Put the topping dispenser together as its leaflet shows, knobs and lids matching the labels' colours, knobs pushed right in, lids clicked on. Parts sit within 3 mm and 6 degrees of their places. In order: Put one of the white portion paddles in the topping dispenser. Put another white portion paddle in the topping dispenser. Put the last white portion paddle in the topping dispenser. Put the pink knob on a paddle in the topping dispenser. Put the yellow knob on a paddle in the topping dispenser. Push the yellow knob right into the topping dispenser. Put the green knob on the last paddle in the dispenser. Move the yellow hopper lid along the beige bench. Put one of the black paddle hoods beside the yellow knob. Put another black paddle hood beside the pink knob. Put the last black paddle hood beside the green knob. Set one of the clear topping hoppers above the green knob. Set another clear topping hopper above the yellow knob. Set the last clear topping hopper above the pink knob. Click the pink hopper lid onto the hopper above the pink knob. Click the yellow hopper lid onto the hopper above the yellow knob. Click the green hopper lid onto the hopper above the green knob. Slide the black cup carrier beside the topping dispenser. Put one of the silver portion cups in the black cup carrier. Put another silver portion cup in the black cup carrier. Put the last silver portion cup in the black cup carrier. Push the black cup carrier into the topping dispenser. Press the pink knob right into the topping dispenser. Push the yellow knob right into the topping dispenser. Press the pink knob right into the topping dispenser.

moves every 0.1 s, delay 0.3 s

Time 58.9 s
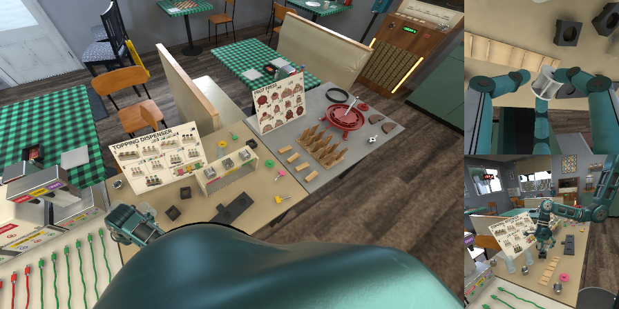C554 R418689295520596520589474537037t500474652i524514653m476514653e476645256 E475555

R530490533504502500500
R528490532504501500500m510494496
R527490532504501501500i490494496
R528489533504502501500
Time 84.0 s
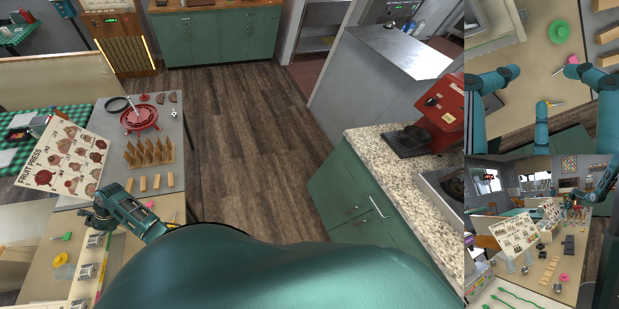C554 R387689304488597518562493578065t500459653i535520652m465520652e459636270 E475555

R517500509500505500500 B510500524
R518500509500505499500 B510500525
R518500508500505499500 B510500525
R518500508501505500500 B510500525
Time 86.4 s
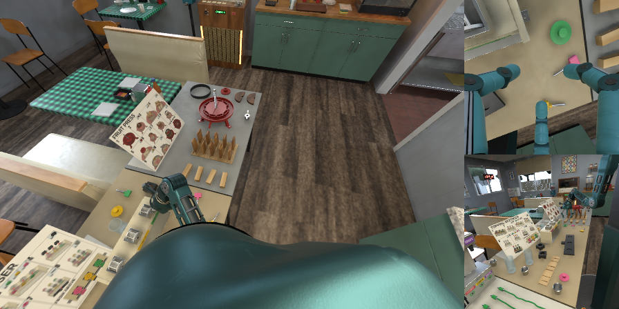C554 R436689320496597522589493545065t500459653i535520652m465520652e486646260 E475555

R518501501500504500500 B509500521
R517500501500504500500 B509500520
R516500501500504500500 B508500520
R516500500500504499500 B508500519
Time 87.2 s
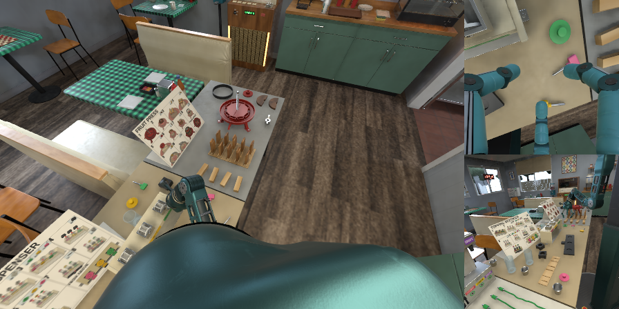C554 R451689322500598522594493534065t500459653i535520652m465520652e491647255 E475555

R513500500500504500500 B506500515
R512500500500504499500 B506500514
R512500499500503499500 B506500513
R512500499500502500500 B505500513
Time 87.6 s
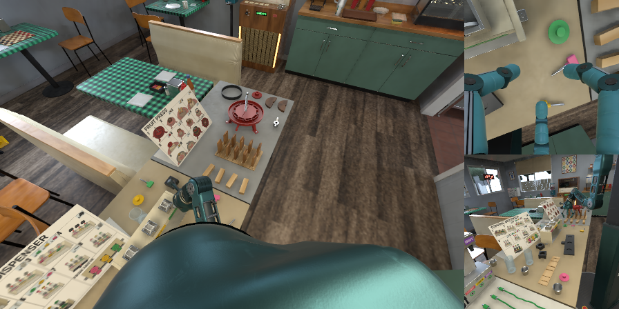C554 R457689322500597523596493529065t500459653i535520652m465520652e493647252 E475555

R511500500500503500500 B505500512
R510500499 B505500511
R509500499500502500500 B504500510
R508500500500502500500 B503500509
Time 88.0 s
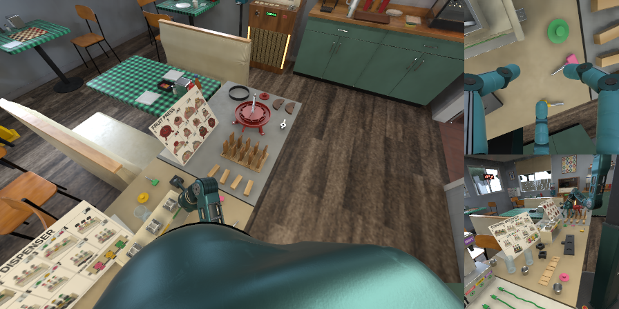C554 R463689321501597522597493525065t500459653i535520652m465520652e494647250 E475555

R508500500500503500500 B503500508
R508500499 B503500507
R507500499500502500500 B503500506
R506500500 B503500505
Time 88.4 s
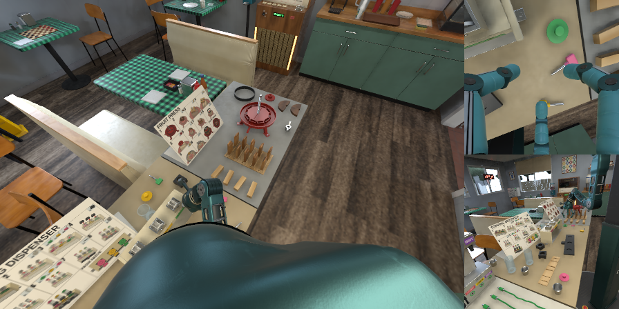C554 R466689321502597522597493521065t500459653i535520652m465520652e494648249 E475555

R504500500500501499500 B502500505
R503500500500501499500 B501500504
R503499500500501500500 B501500502
R504499500
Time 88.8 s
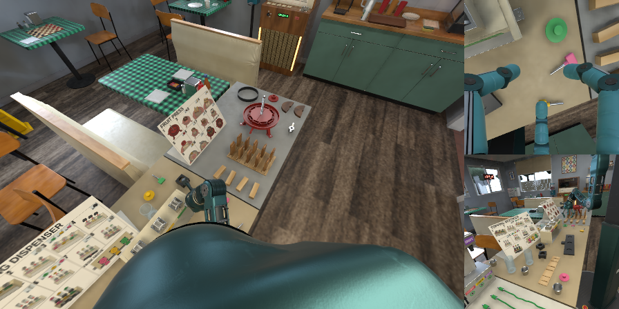C554 R469689321503597522598493519065t500459653i535520652m465520652e494648248 E475555

R503500501500501500500 B500500500
hold
R501500501
R501500500
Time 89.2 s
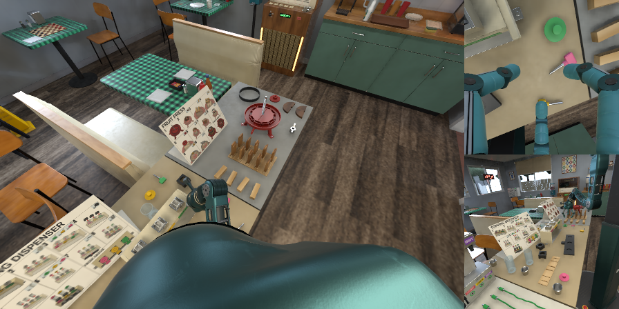C554 R471689321503597522598493517065t500459653i535520652m465520652e494648248 E475555

hold
hold
hold
R502502502499500500500
R505505505498499500500
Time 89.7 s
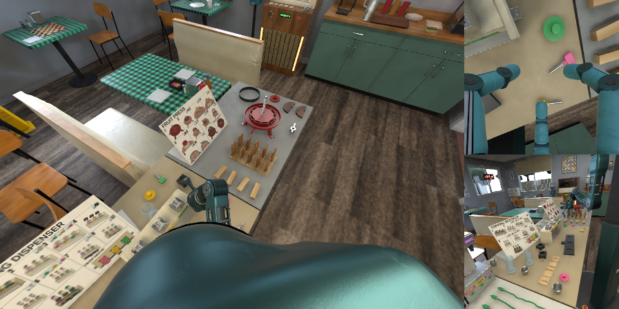C554 R471689321503597522598493517065t500459653i535520652m465520652e494648248 E475555

R510510510497499500500
R515514514496499500500
R519519518494498500500
R521523520493498500500
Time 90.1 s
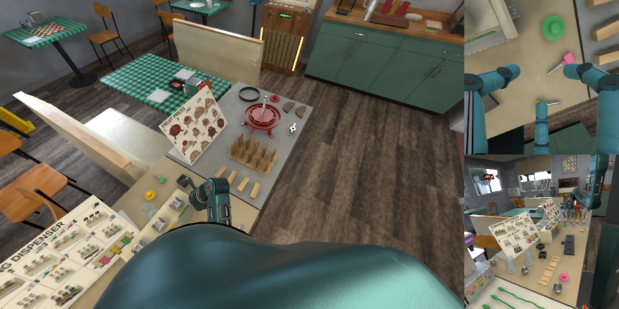C554 R473691323503598520598493518065t500459653i535520652m465520652e494648249 E475555

R523524521493498500500
R523523521493498500500
R521522518494498501500
R518522515495498501500
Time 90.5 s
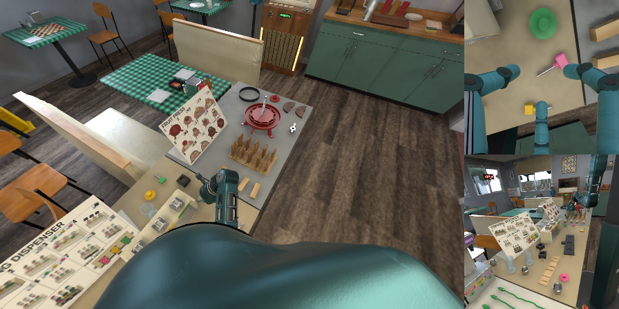C554 R481700330503599511598495521065t500459653i535520652m465520652e495647260 E475555

R513520511496499500500
R509518508497500500500
R506516506
R504513505499500501500
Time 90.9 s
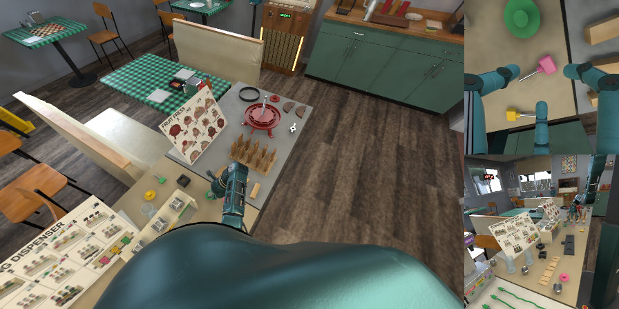C554 R489709337501600502597498524065t500459653i535520652m465520652e498643274 E475555

R502509502
R502505500
R501502500
hold
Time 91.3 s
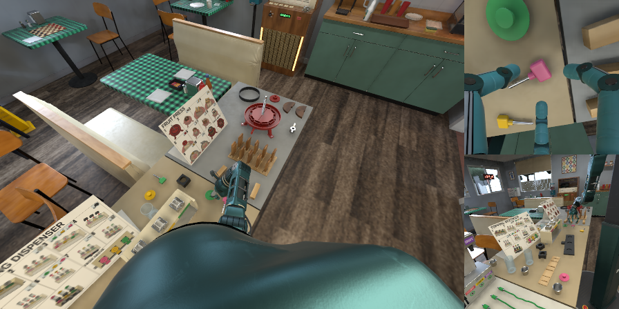C554 R492716340500600499597500524065t500459653i535520652m465520652e499640281 E475555

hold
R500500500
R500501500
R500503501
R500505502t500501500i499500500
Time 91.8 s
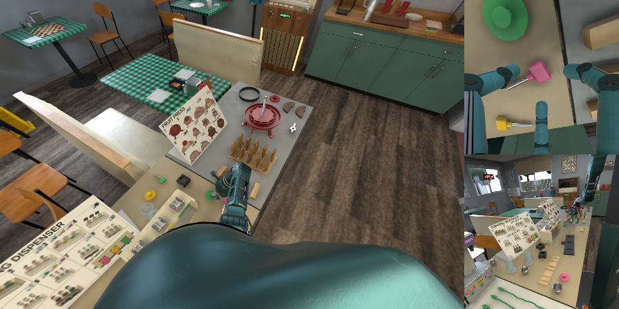C554 R492717340500600499597500524065t500459653i535520652m465520652e500640282 E475555

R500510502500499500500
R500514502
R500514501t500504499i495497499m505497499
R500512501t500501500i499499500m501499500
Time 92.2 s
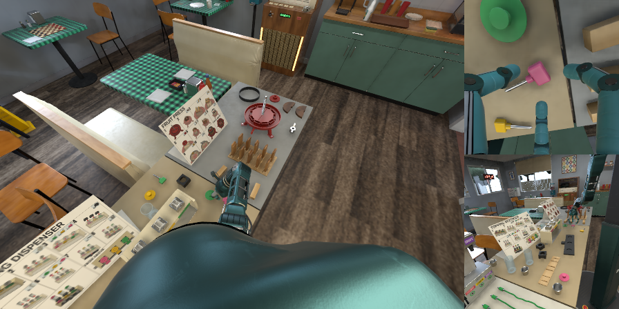C554 R492719340500600499597500524064t500460653i535520652m465520652e500639283 E475555

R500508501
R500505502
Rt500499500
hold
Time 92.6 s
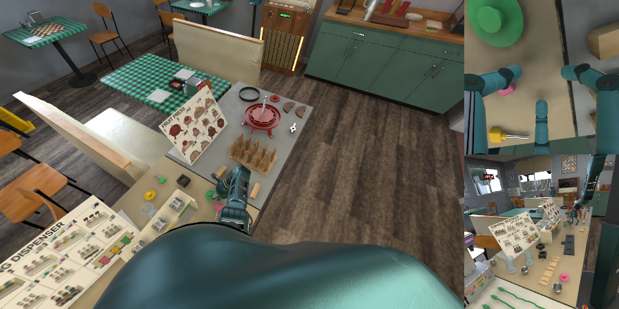C554 R492725341500600499597500525060t500462652i533519652m467519652e500637287 E475555

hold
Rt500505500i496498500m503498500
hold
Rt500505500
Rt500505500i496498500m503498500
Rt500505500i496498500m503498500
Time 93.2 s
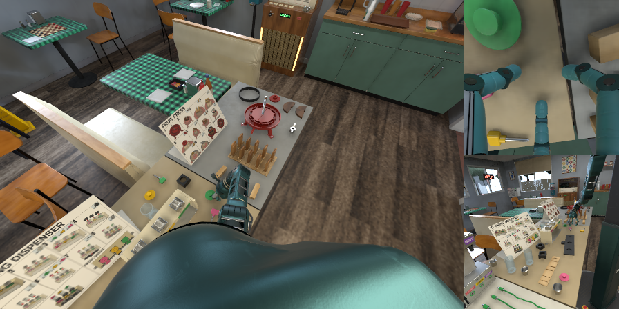C554 R492725341500600499597500525060t500462652i533519652m467519652e501636288 E475555

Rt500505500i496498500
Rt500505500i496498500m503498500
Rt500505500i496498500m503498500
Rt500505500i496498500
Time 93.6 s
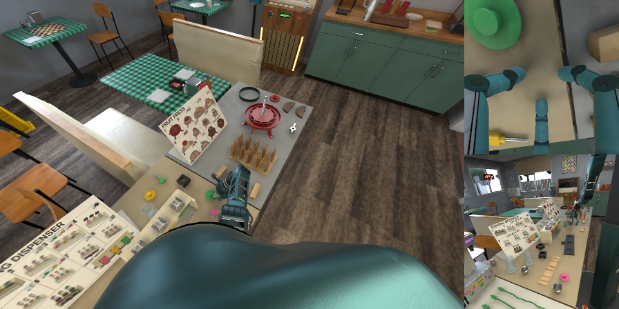C554 R492725341500600499597500525049t500469652i528516652m471517652e501636288 E475555

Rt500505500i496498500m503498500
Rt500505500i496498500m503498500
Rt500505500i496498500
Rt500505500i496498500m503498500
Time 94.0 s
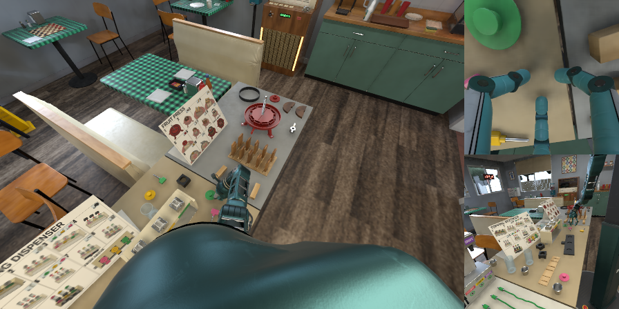C554 R492725341500600499597500525039t500475652i524514652m474515652e501636288 E475555

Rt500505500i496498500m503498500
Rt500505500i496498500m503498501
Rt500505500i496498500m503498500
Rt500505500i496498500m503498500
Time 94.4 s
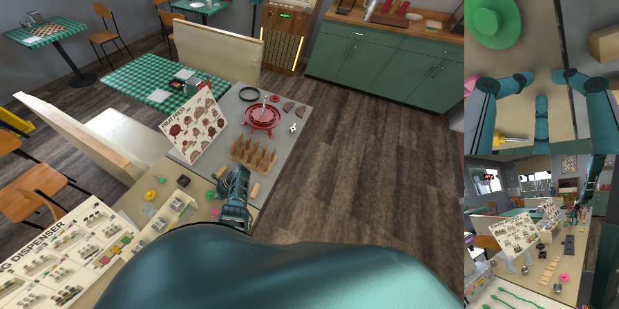C554 R492725341500600499597500525029t500481652i520511652m477513652e501636288 E475555

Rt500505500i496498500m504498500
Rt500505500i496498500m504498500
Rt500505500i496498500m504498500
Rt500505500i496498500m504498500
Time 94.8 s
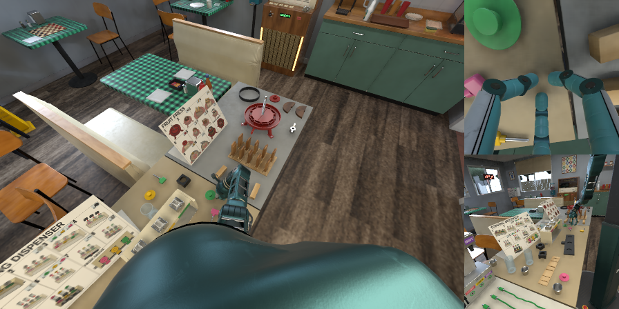C554 R492725341500600499597500525019t500487652i516509652m480511652e501636288 E475555

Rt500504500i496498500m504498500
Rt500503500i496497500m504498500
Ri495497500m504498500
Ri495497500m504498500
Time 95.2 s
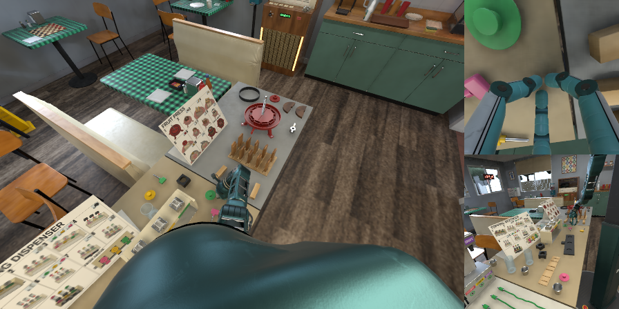C554 R492725341500600499597500525009t500493653i511507652m485509652e501636288 E475555

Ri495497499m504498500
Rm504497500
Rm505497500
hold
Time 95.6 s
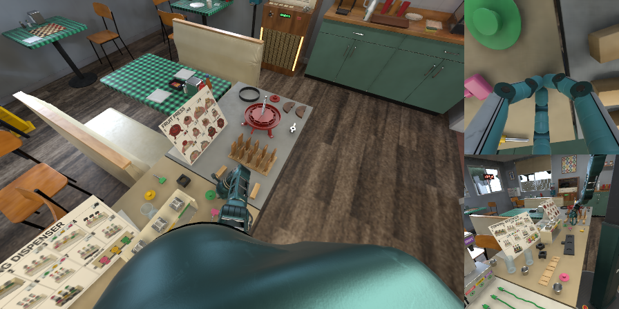C554 R492725341500600499597500525002t500494653i509505654m489506653e501636288 E475555

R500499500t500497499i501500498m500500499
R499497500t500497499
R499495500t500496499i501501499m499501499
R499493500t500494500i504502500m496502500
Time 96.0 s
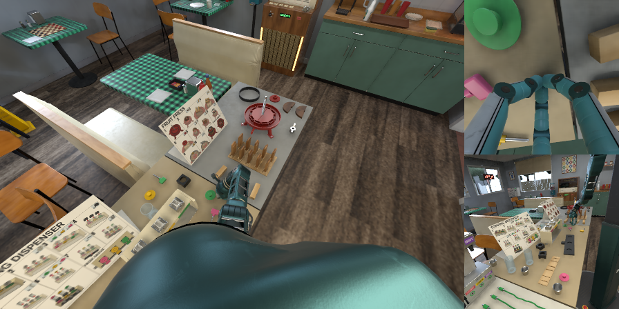C554 R492725341500600499597500525000t500493654i508505654m492505654e501636288 E475555

R497490498t500495500
R495488495t500491500i508505500m492505500
R491489490t500497500i503502500m497502500
R488491486500501500500t500493500i507504500m493504500
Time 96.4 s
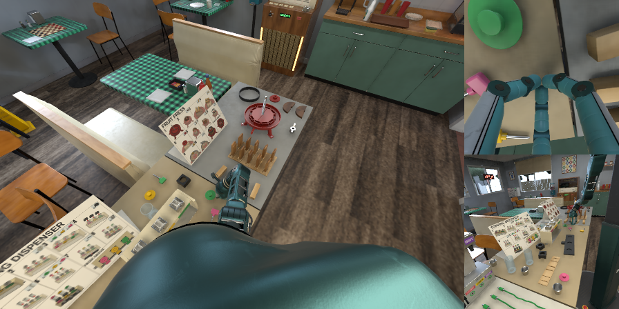C554 R492723341500600499597500525005t500489653i509505653m491505653e500637286 E475555

R485493483t500498500i503502500m497502500
R482494480500502500500t500492500i507504500m493504500
R482495479t500497500i503502500m497502500
R484496480t500492500i507504500m493504500
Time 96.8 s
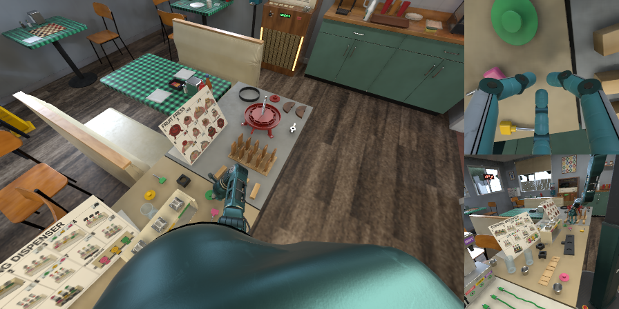C554 R488719337500600500597500524018t500482653i515509653m485509653e498641279 E475555

R487498483500501500500t500497500i503502500m497502500
R491500486t500492500i507504500m493504500
R494502490t500497500i503502500m497502500
R497503494t500492500i507504500m493504500
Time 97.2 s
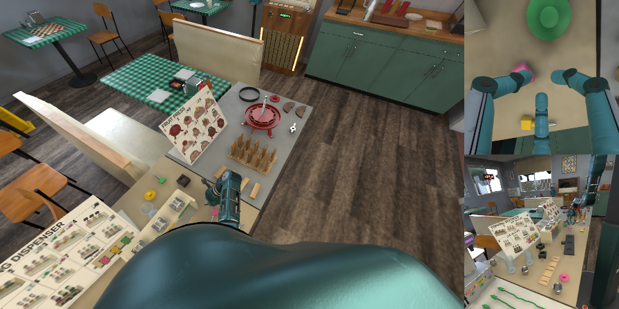C554 R480716328500600500597500522034t500474653i522513653m478513652e495645266 E475555

R498502498t500489500i510506500m490506500
R499501499
hold
hold
